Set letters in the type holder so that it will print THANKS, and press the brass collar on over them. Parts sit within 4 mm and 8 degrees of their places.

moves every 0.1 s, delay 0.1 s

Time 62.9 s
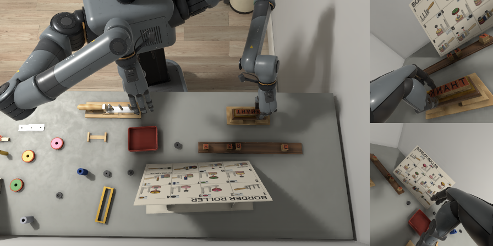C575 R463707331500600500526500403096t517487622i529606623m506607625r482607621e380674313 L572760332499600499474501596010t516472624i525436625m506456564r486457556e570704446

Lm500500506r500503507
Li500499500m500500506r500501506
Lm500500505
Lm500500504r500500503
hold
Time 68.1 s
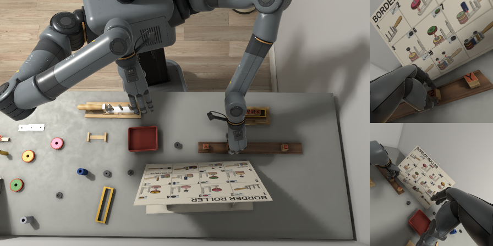C575 R463707331500600500526500403096t517487622i529606623m506607625r482607621e380674313 L543767297499600500476500597005t516470623i525440625m506456572r487460564e561662388

Lm500500497r500500497
Lt503488497m500500497r500500497
L500499500
L500498500i499513495m500500497r500499497
L500496501
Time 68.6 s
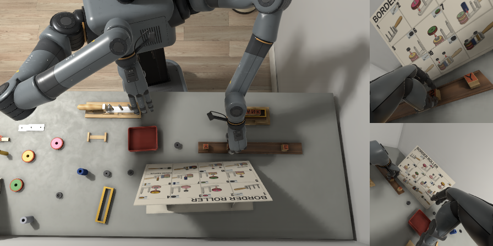C575 R463707331500600500526500403096t517487622i529606623m506607625r482607621e380674313 L543766297499600500476500597005t515469623i525440625m506456568r487460560e561662388

L500492502
L501488502m500500497r500499498
L503484502
L506482504
L509481506
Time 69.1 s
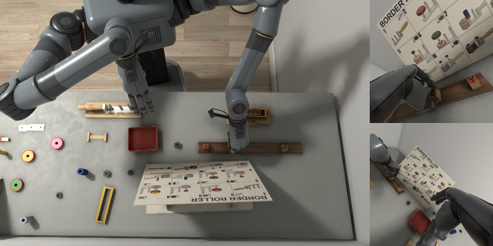C575 R463707331500600500526500403096t517487622i529606623m506607625r482607621e380674313 L545760298499600499476500597005t515470623i525440625m506456564r487458556e561658393

L511481509500499500500e506496521
L515482513e511502528
L518484516e512505531
L521487519t504487496m500499500r500499500
L522489520
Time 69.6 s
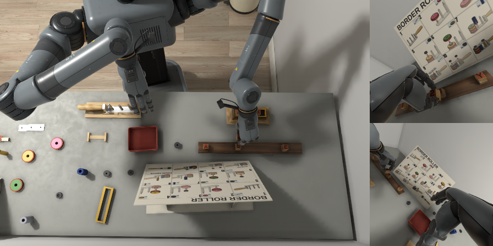C575 R463707331500600500526500403096t517487622i529606623m506607625r482607621e380674313 L553751306499600499475501597005t515470623i525440625m506456563r487458556e566659408

L523492520
L525495520
L524497520
L522499520
L521501520
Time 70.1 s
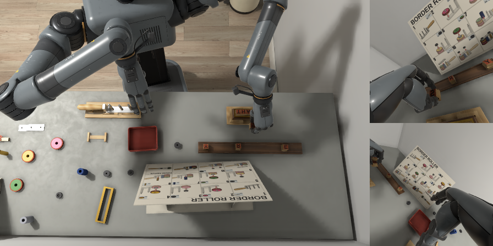C575 R463707331500600500526500403096t517487622i529606623m506607625r482607621e380674313 L565748315499600499475501597006t516470623i525440625m506455563r486457556e573675425

L521502520500499499500
L520502520
L519503520
L516506517
L513508514
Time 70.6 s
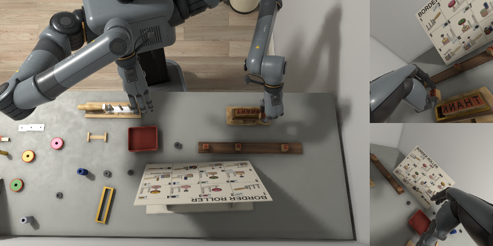C575 R463707331500600500526500403096t517487622i529606623m506607625r482607621e380674313 L575749326499600498475501597006t516470623i525440625m506455563r486457556e573698440

L509508511
L506508510
L502506507
L501505504
hold
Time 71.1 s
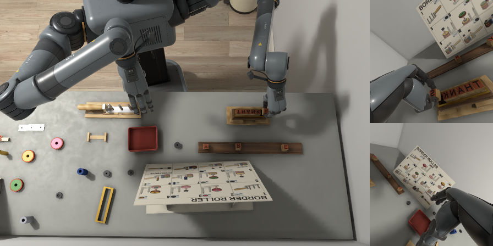C575 R463706331500600500526500403096t517487622i529606623m506607625r482607621e380674313 L579754331500600499475501597006t516470623i525440625m506455563r486457556e570703446

L500501500
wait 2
L500500500500499500500
L499501501500498501500
L499502502499496501500
L499503502
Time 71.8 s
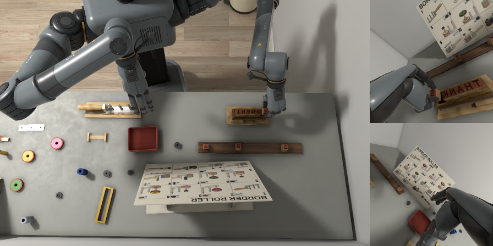C575 R463707331500600500526500403096t517487622i529606623m506607625r482607621e380674313 L578754331499600499472501596006t516470623i525440625m506455563r486457556e570704446

L499504501
L499505500
L499505500
L499504500t505487496
L499503500
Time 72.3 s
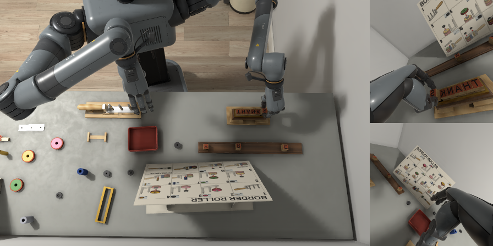C575 R463707331500600500526500403096t517487622i529606623m506607625r482607621e380674313 L578757332499600498471502596006t516470623i525440625m506455563r486457556e570704447

L499502500
L500502500
L500502500
L499502500
L499502500t503487497
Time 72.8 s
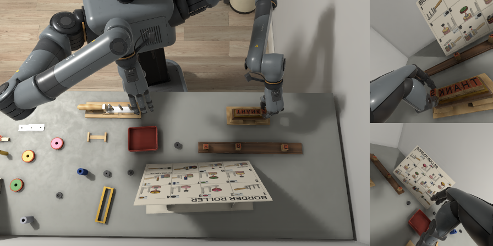C575 R463707331500600500526500403096t517487622i529606623m506607625r482607621e380674313 L578758332499600498471502596006t517470623i525440625m506455563r486457556e570704447

L500503500
L500504500e501496498
L499504500
L499503500
L499503500
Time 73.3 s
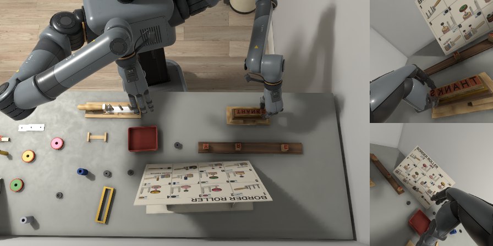C575 R463707331500600500526500403096t517487622i529606623m506607625r482607621e380674313 L578760332499600498471502596006t517470623i525440625m506455563r486457556e570704446

L500502500
hold
hold
L500501500t501494499i499506498
Lt500501500i500501500
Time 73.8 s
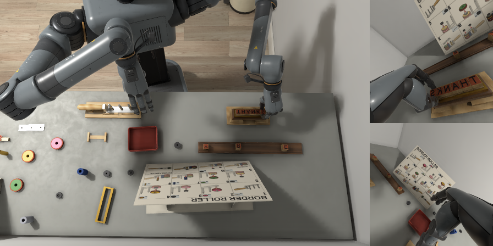C575 R463707331500600500526500403096t517487622i529606623m506607625r482607621e380674313 L578760332499600498471502596006t517470624i525440625m506455563r486457556e570704446

Li500499500
Lt500501500i500498500
Lt500501500i500497500
Lt500502500i500496500
Lt501508499i501489500m500501504r500501504
Lt501507500i501488500m500500506r500501505
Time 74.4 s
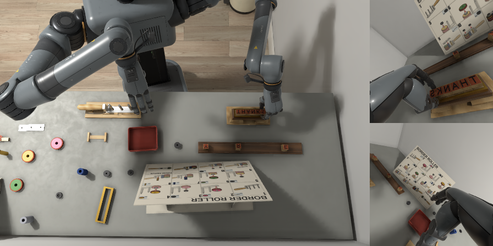C575 R463707331500600500526500403096t517487622i529606623m506607625r482607621e380674313 L578760332499600498471502596011t516474624i525437625m506455563r486457556e570704446

Lt501504500i501493500m500500506r500501505
Li500499500m500500506r500501505
Lt500499500m500500505r500501505
Lm500501504r500501504
hold
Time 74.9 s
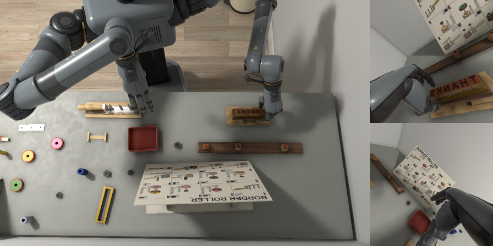C575 R463707331500600500526500403096t517487622i529606623m506607625r482607621e380674313 L578760332499600498471502596019t517478624i526429625m506456574r487459566e570704446

hold
L500494500m500500501
L500488500
L501481501
L503474501
L507468502
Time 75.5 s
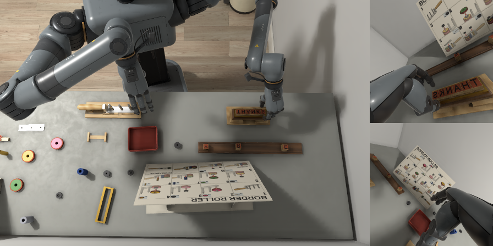C575 R463707331500600500526500403096t517487622i529606623m506607625r482607621e380674313 L578754332499600498471502596019t517478624i526429625m506456575r487460566e570703447

L511465502
L517465504
L520467505
L521471506
L519477506
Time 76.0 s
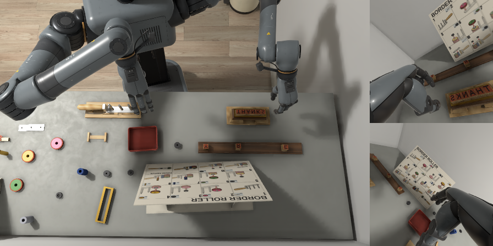C575 R463707331500600500526500403096t517487622i529606623m506607625r482607621e380674313 L585738333499600498471502596019t517478624i526429625m506456575r487460566e570703447

L515484505
L510491503
L506495501
hold
hold
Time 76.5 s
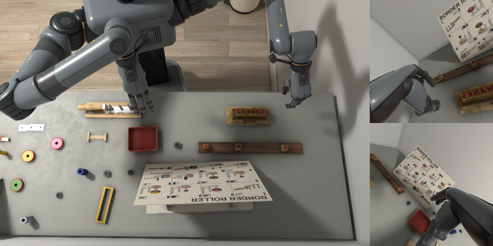C575 R463707331500600500526500403096t517487622i529606623m506607625r482607621e380674313 L592730335499600498471502596019t517478624i526429625m506456575r487460566e570703446

hold
Rt500499500i500502500
Rt500493497i501508496m500505498r500502499
Rt500485492i502516491m500512493r499509495
Rt500480487i502521485m500518488r499513492
Rt500483488m500518486r498520486
Rt500490491i501511490
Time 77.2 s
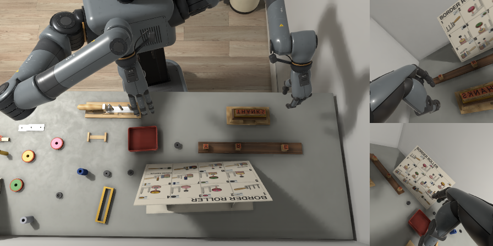C575 R463707331500600500526500403096t517470612i531623614m506621616r481617615e380674313 L592730335499600498471502596019t517478624i526429625m506456575r487460566e570703446

Rt500495496i501505494m500507494r499509492
Rr500504496
hold
Rt501500500i500499501
Rt500504504i499494507m500497503r500499501
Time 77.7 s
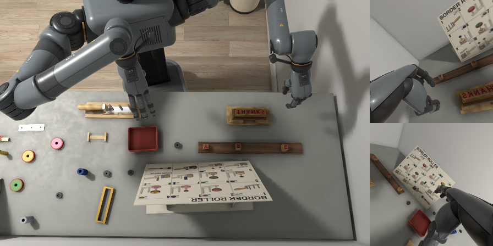C575 R463707331500600500526500403096t517464607i532629606m506631608r480630604e380674313 L592730335499600498471502596019t517478624i526429625m506456575r487460566e570703446

Rt500511509i499489511m500491508r501493506
Rt500519513i498483513m500481514r501489510
Rt500518510i498484510m500480513r502480514
Rt500513506i499487507
Rm500493504r501489506
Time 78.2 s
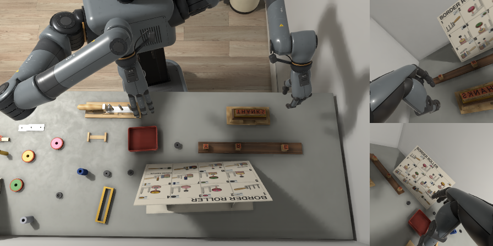C575 R463707331500600500526500403096t517484620i530610622m506610623r481612618e380674313 L592730335499600498471502596019t517478624i526429625m506456575r487460566e570703446

Rr501495503
Ri500498501
Rm500499500
R500501502501500500500
R499503504504500500500
